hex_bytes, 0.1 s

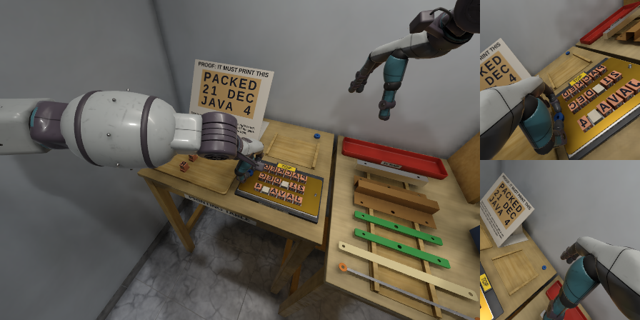R 343 240 460, 0 100 0, -5 0 100, 119, tips 21 -14 152, 30 130 154, 6 130 154. L 30 462 390, 0 100 0, -49 1 -87, 8, tips 22 -38 133, 29 -76 136, 9 -56 78. Base. Head -3 46. Camera 494, 0 72 70, 100 0 0

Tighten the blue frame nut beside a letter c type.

800800800800800800000800800800800800800800800800800800800800800800FFF7F388D83380078D840800800800800800800800800
